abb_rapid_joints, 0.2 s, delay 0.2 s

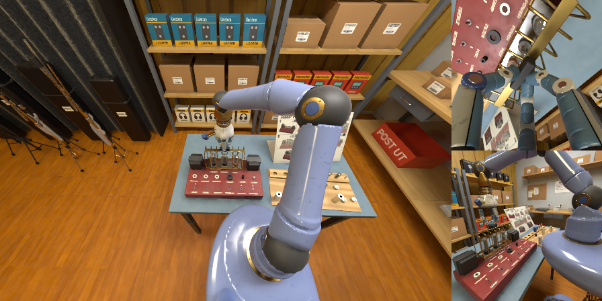R joints 20 35 55 101 -33 63 47, 485 158 223, -1 -2 -100, 100 0 -1, 5, tips 0 -19 146, 3 5 145, -6 5 144. Torso joints 595. Base. Head 0 52. Camera 15 151 792, 61 0 -79, 0 -100 0
MoveAbsJ [19.7,34.7,55.2,100.9,-32.6,62.7,46.6], vmax, fine, tool0;
g_MoveTo 5.4;
Set_thumb [0.0,-18.9,145.9];
Set_index [3.4,4.6,145.4];
Set_middle [-5.7,4.6,143.9];
Set_torso [595.1];
Set_base [0.0,0.0,0.0];
Set_head [0.1,52.1];

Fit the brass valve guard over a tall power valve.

MoveAbsJ [19.6,34.2,54.7,102.9,-33.4,60.3,47.6], vmax, fine, tool0;
g_MoveTo 33.0;
Set_thumb [0.0,11.8,126.8];
Set_index [-28.2,-16.4,110.7];
Set_middle [25.4,-14.7,113.3];
Set_base [0.1,0.1,0.0];
